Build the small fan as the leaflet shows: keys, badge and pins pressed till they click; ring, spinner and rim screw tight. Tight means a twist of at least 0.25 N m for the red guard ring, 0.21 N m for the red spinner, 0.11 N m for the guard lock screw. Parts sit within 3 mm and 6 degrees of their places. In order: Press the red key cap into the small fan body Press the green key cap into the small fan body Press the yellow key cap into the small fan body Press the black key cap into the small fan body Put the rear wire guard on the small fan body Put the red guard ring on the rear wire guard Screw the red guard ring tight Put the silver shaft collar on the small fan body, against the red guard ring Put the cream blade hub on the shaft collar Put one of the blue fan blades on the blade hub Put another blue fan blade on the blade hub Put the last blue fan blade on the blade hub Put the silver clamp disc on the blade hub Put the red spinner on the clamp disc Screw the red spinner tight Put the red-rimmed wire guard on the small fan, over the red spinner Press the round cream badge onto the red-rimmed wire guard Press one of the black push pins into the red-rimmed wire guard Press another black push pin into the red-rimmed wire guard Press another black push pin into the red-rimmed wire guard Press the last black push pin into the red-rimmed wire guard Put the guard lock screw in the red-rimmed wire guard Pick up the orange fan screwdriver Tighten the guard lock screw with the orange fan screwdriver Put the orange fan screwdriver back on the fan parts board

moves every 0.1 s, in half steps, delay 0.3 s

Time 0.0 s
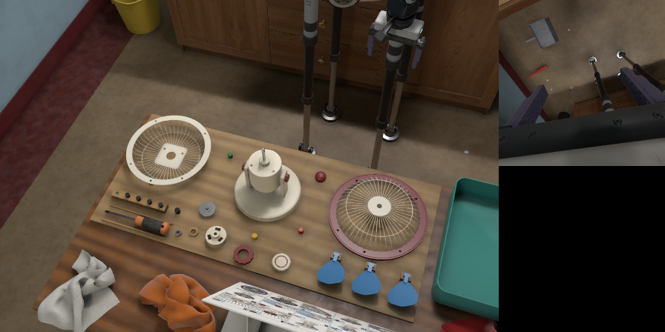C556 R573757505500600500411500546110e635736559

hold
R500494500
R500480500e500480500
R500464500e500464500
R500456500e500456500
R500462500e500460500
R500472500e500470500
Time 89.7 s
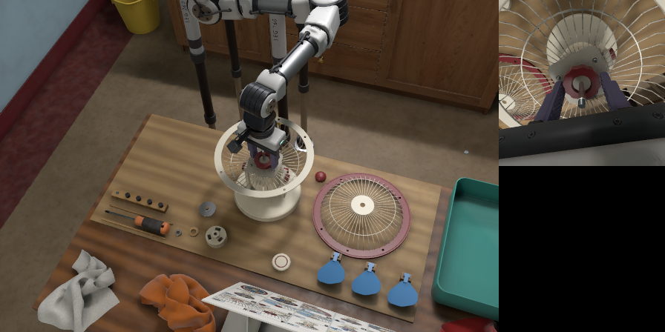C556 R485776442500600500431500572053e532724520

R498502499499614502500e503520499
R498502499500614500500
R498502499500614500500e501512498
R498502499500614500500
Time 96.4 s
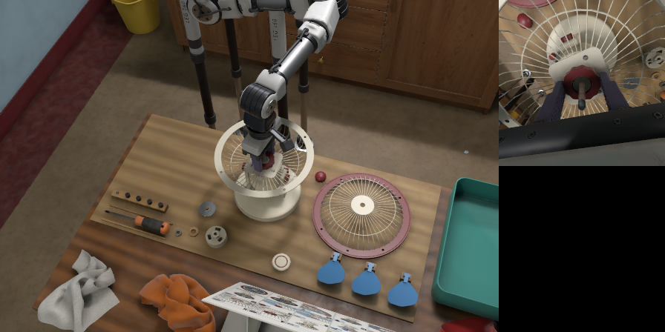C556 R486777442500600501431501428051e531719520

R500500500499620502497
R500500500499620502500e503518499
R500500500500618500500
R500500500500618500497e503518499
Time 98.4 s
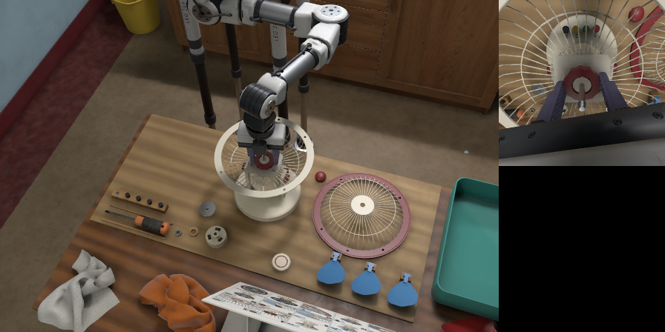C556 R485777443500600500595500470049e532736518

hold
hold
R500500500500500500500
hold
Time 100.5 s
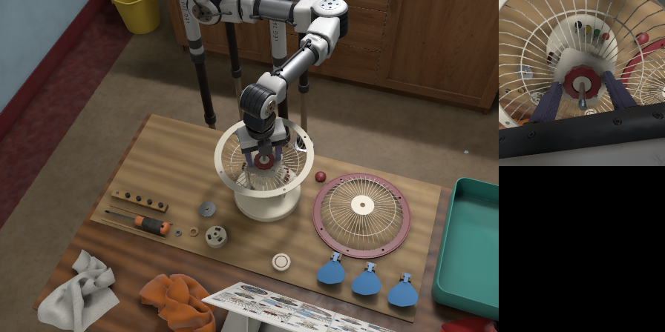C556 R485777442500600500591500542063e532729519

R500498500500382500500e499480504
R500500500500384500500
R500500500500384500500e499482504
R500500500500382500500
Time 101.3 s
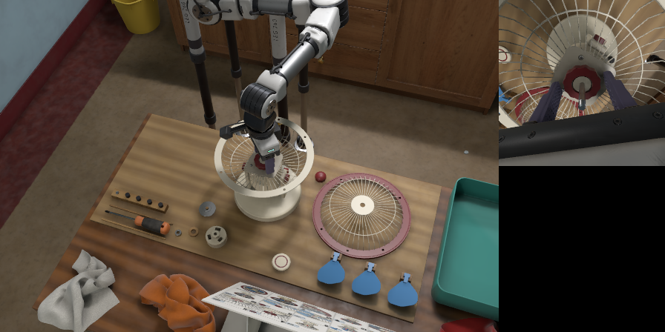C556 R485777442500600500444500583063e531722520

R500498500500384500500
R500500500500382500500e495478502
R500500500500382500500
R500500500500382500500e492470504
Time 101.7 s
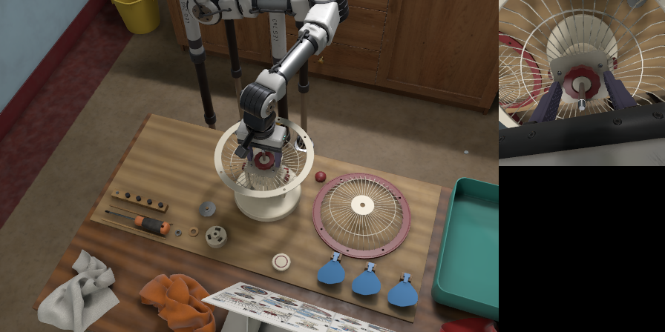C556 R485777442500600500401500511063e531719521

R500500500500384500500
R500500500500384500500e492472504
R500498500499382502500
R500500500499390502500e500498500
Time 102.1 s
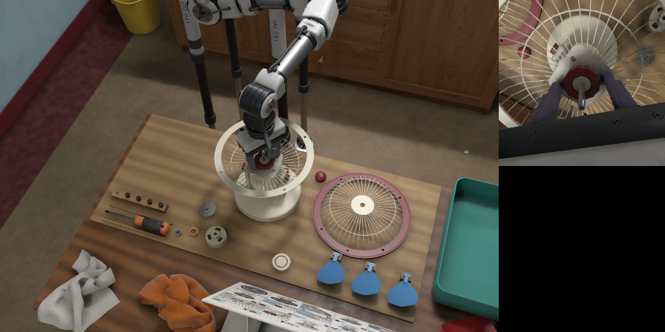C556 R485777442501600500435501424063e529713521

R500500500500410500500e507520498
R500500500500438500497
R500500500500470500500
hold
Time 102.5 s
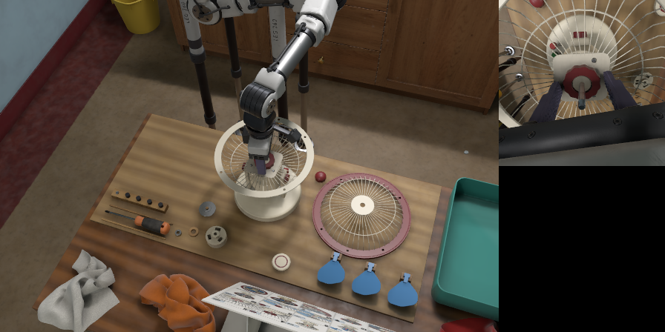C556 R485777442500600500497500400063e529713521

R500500500500500500500
R500500500500500500497
R500500500500500500497
hold
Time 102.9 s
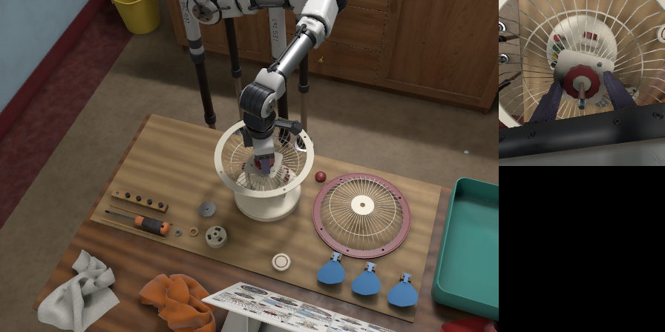C556 R485777442500600500510500401060e529713521

R500500500500500500497
hold
R500500500500500500497
hold
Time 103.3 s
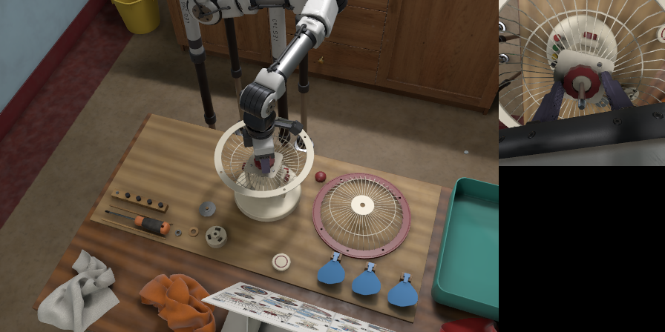C556 R485777442500600500510500401054e529713521

R500500500500500500497
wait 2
R500500500500510500500
R500500500500534500500
R500500500500564500500
R500500500500592500500e505522498
R500500500500610500500
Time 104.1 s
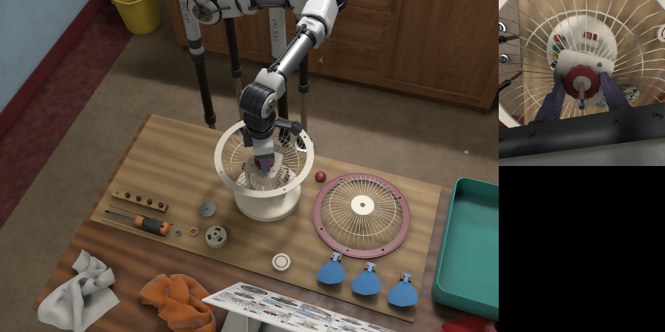C556 R485777442500600500505500400053e529714521

R500500500500616500500e504522495
R500500500500618500500
R500500500500618500500e505524498
R500500500500618500500
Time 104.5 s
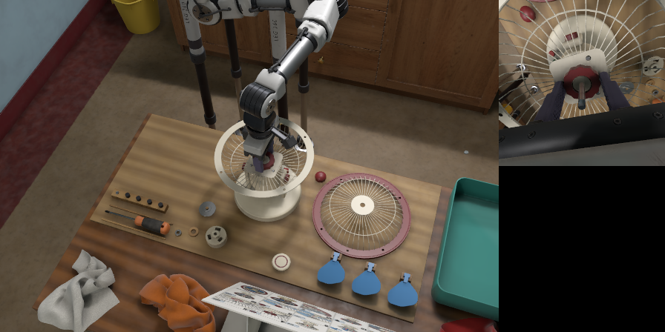C556 R485777442500600500440500420053e531719521

R500500500500618500500e501516496
R500500500500618500500
R500500500500618500500e501518496
R500500500500618500500
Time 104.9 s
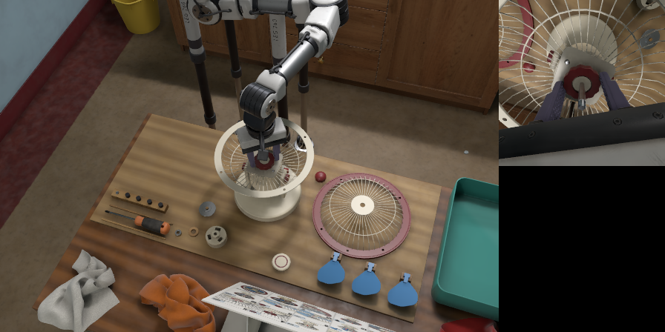C556 R485777442500600500400500494053e532724520

R500500500500616500500e501518496
R500500500500616500500
R500500500500618500500e501512498
R500500500500618500500
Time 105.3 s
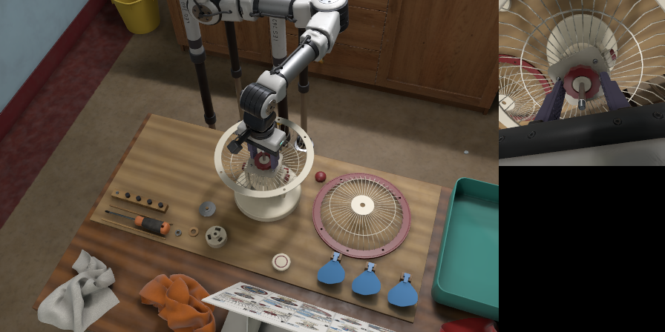C556 R485777442500600500431500573053e532728519

R500500500500618500500e501514498
R501500498500618500500
R501500498500618500500e501512498
R501500498500618500500
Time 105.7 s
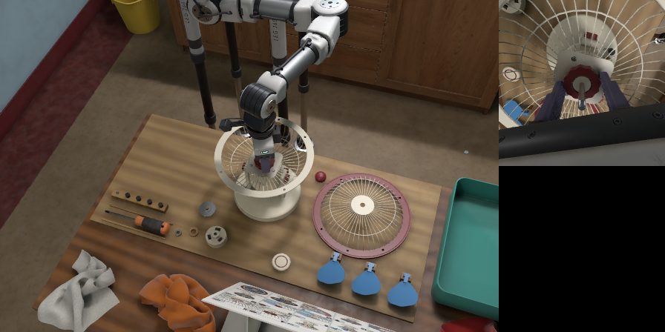C556 R485777442500600500510500599053e532732519

R501500498500618500500e499506497
R501500498500618500500
R501500498500616500500e499506497
R501500498500608500500
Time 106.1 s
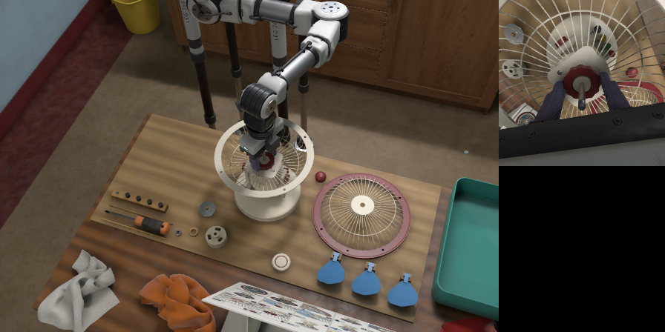C556 R485777442500600500583500556053e532734518

R501500498498590499500
R501500498500564500500e499504497
R501500498500532500500
hold
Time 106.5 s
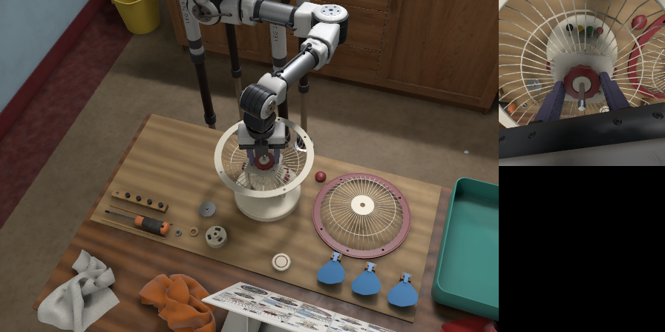C556 R485777442500600501598500479053e532736518

hold
R501500498499498502510
hold
hold
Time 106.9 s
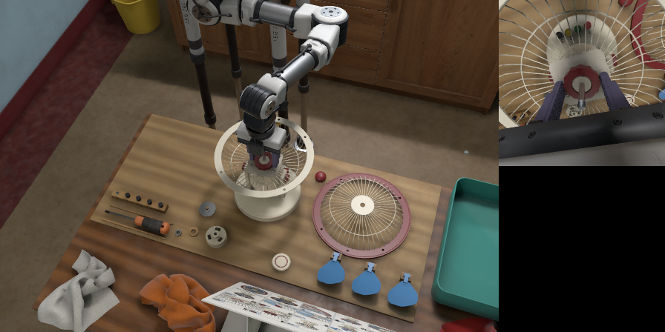C556 R485777442500600501591500458053e532736517

hold
R498500499500498500500
R497500501500478500500
R499500502500452500500e501494503
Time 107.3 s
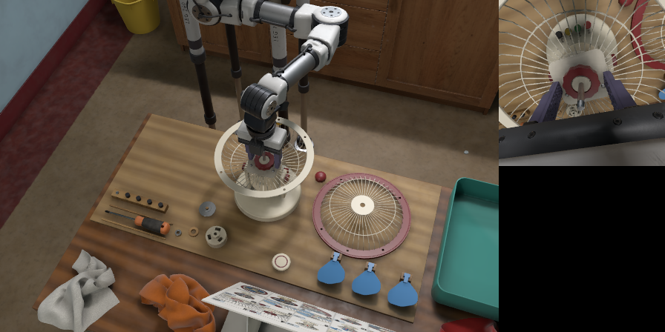C556 R486777442499600500591501459063e532737518

R500500500500422500500
R500500500500398500500e501490503
R500500500500386500500
R500498500500382500500e499484502
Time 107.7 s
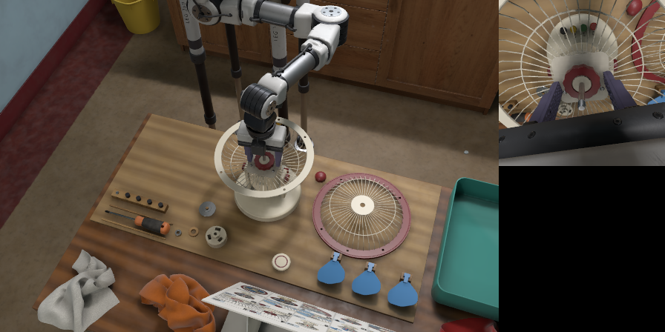C556 R485777442499600500600501491063e532736518

R500500500500382500500
R500500500500382500500e499486502
R500500500500384500500
R500500500500384500500e499484502
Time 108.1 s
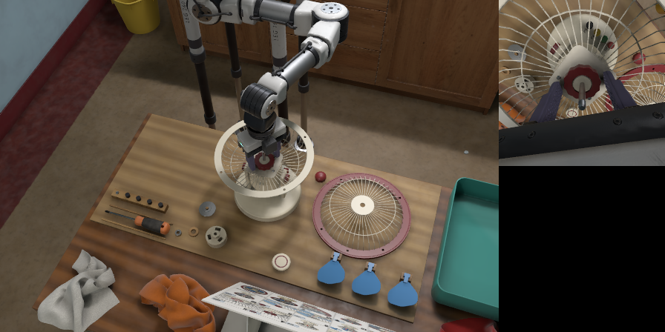C556 R485777442500600500573501569063e532733518

R500500500500382500500
R500498500500382500500e499484502
R500500500500382500500e499484502
R502500501500382500500e499480504
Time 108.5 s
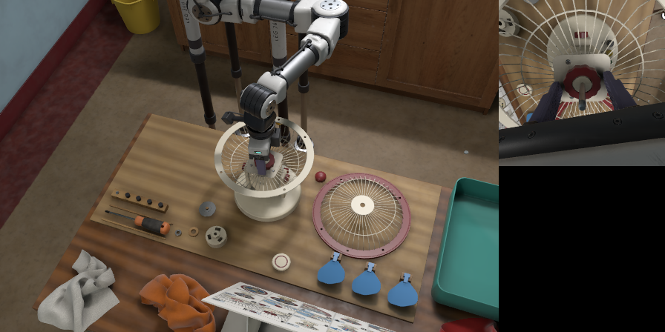C556 R485777442500600499484501599063e532731519

R500500500500382500500
R500498500500384500500e497482501
R500500500500384500500
R502500501499382502500e497476503
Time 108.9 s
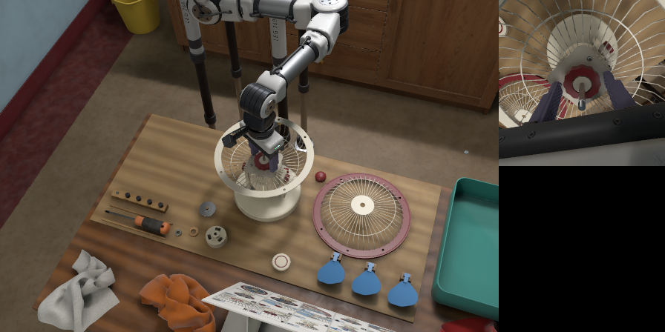C556 R485777442501600500420501560063e532727520

R500500500499382502500
R500500500500382500500e497478503
R500500500500384500500
R500500500500384500500e495476502
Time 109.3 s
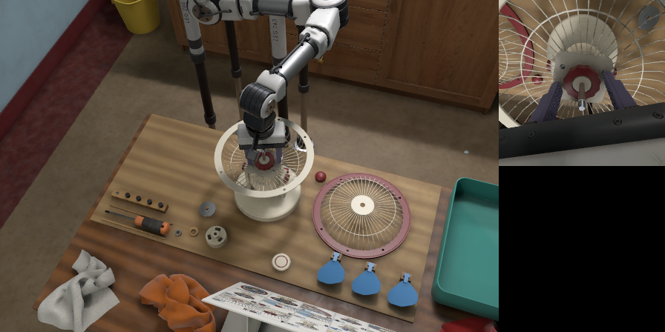C556 R486777442500600500402500479063e531723520

R500498500499382502500
R500498500500384500500e494472504
R500500500500400500500
R498500499500422500497
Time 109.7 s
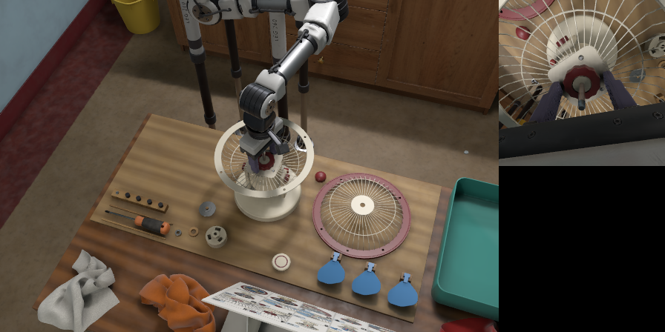C556 R485777442500600500453500412063e530718521

R498500499499454502500e497488501
R500500500
R501500503500498500497
hold
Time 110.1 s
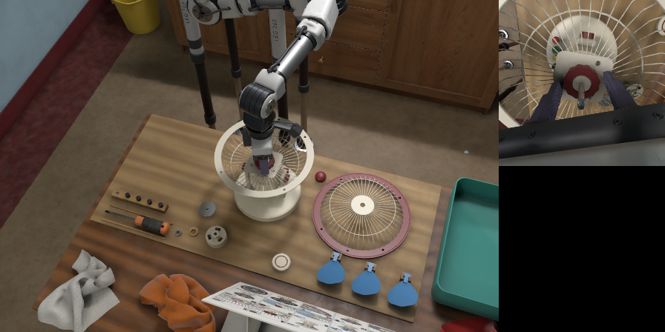C556 R485777442500600500510500400060e529714521

R500500500500500500497
hold
R500500500500500500497
hold
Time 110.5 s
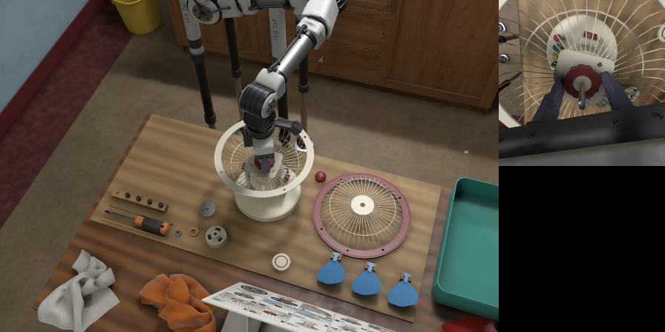C556 R485777442500600500510500400054e530714521

R500500500500500500497
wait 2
R500500500500502500500
R500500500500522500500
R500500500500550500500
R500500500500580500500e503518497
R500500500500604500500
R500500500500618500500e504524495
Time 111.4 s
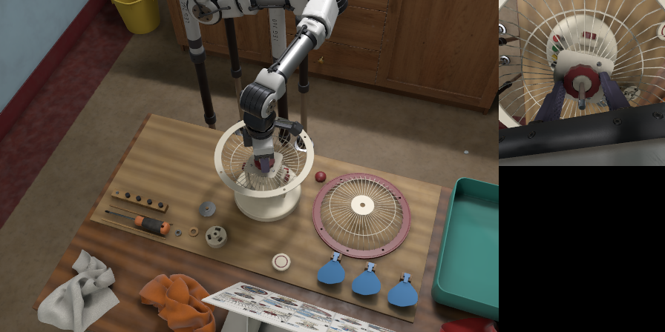C556 R485777442500600500492500400053e530716521

R500500500500622500500
R500500500500620500500e502520494
R500500500500620500500
R500500500500622500500e503520497
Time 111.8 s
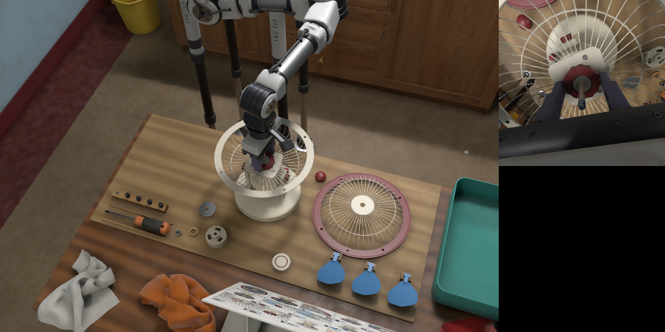C556 R485777442500600500429500429053e531721520

R501500498500622500500
R501500498500620500500e501518496
R501500498500620500500
R500500500500620500500e503518499
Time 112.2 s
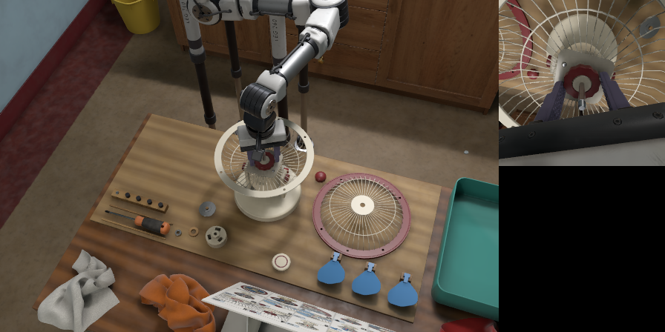C556 R485777442500600500401500510053e532725520

R500500500500620500500e501512498
R500500500499622502500
R500500500499620502500e501516498
R500500500500602500500
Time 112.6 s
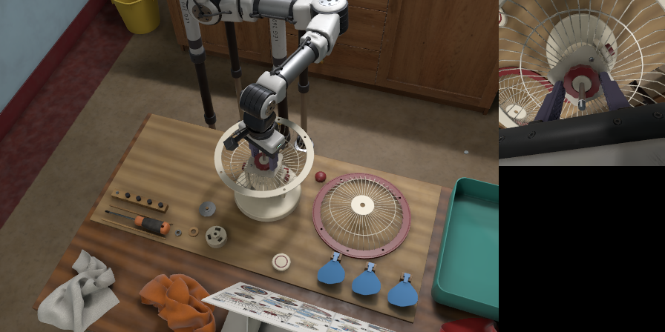C556 R485777442501600500455500589053e532729519

R500500500500580500500
R500500500500548500500
hold
R500500500500504500500
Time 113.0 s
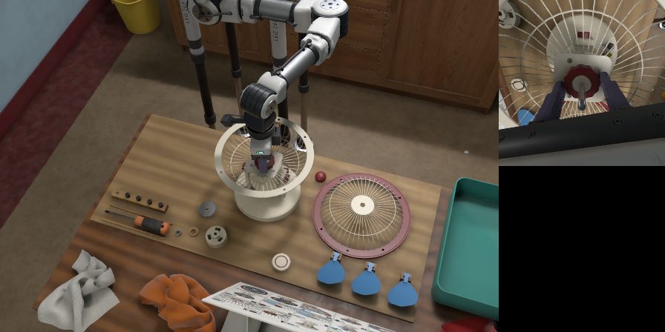C556 R485777442500600500521500598053e532732519

hold
hold
R500498500500506500490e501496503
R500498500500514500490e501496503
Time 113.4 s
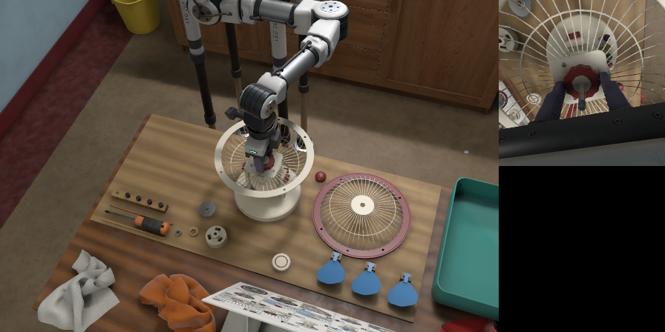C556 R485777442500600500536500593053e532733518

R500498500500520500490
R500500500500520500500
R500500500500518500500
R500500500500518500500
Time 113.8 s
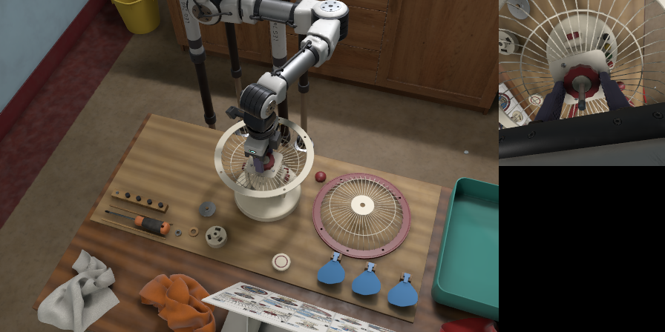C556 R485777442500600500542500591053e532732518

R500500500500520500500
R500500500500520500500
R500500500500520500500e501496503
R500500500500520500500
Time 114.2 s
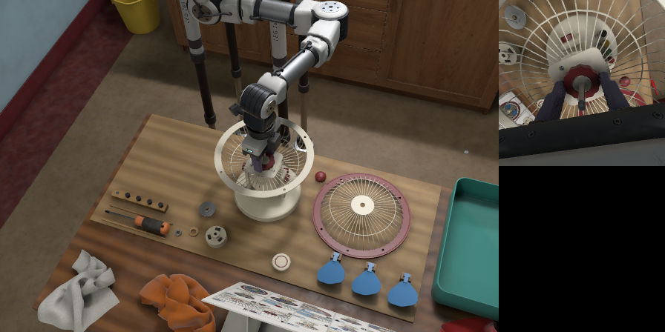C556 R485777442500600500554500584052e532733518

R500500500500518500500
R500498500500518500500
R500498500500520500500
R500498500500520500500
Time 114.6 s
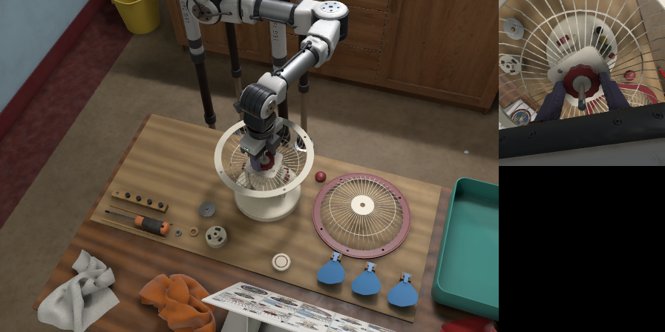C556 R485777442500600500566500575052e532733518

R500498500500518500500
R500498500500518500500
R500498500500520500500
R500498500500520500500
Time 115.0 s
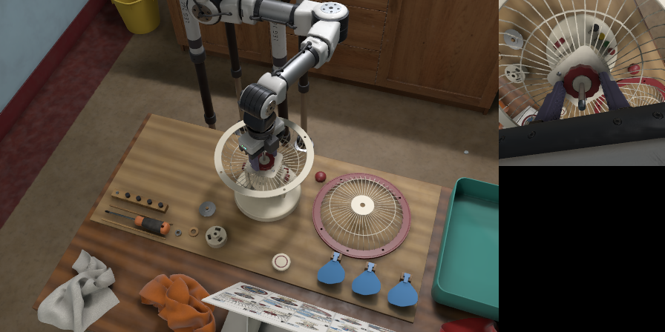C556 R485777442500600500576500565052e532734518

R500498500500518500500e501496503
R500498500500518500500
R500498500500520500500
R500498500500520500500
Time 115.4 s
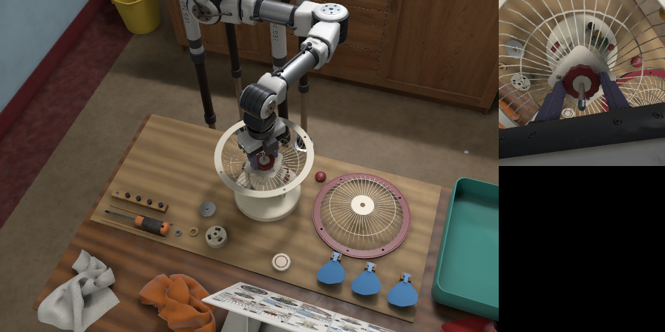C556 R485777442500600500584500554052e532734518

R501498498500520500500
R500500500500498500500
hold
hold
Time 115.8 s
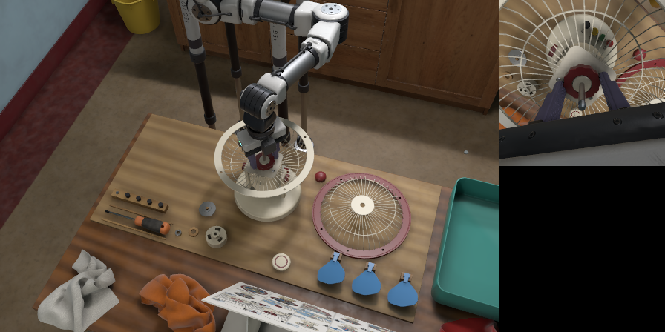C556 R485777442500600500590500543052e532735518

hold
hold
R499500502500502500500
R499500502500504500500
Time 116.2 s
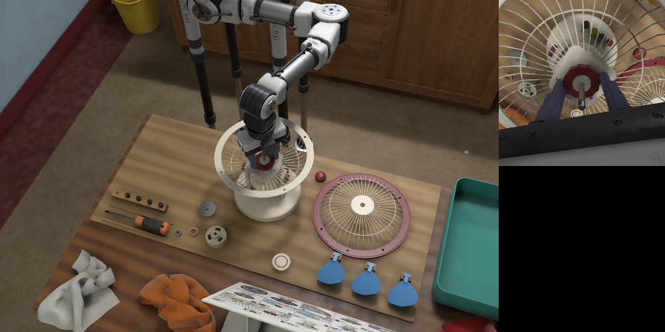C556 R485777442500600500590500544052e532735518

R499500502500506500500
hold
hold
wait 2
R499500502500506500500
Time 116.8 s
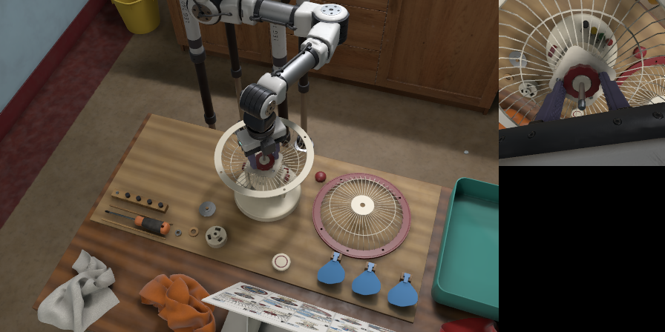C556 R485777442500600500590500543052e532735518

R499500502500508500500
hold
R500500500
hold
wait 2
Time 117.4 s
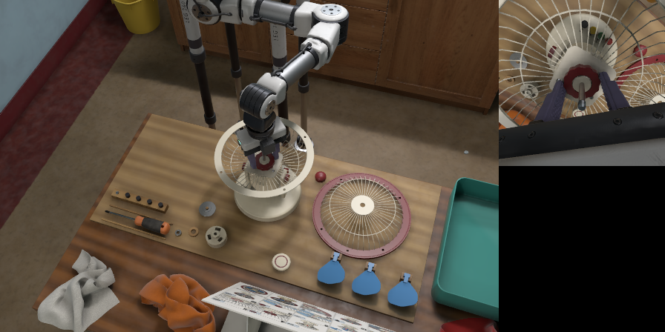C556 R485777442500600500592500540052e532735518

R500500500500506500500
R500500500500510500500
hold
hold
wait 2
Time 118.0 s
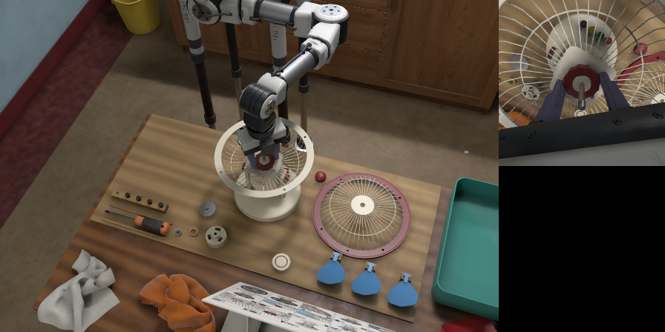C556 R485777442500600500593500537052e532735518

hold
R500500500500506500500
R500500500500508500500
hold
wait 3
